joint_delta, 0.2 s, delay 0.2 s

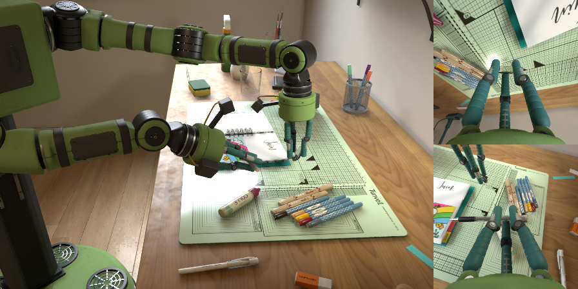R joints 67 -15 -76 52 -127 29 -28, 581 306 115, 45 77 -46, 83 -17 52, 15. L joints 74 46 -60 42 70 -89 43, 583 474 69, 8 -1 -100, -77 63 -7, 25. Torso joints 629. Camera 998 -246 544, -60 63 -49, 73 68 -1

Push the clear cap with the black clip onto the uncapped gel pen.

R500500500499499499500485 L445611513698577490223476
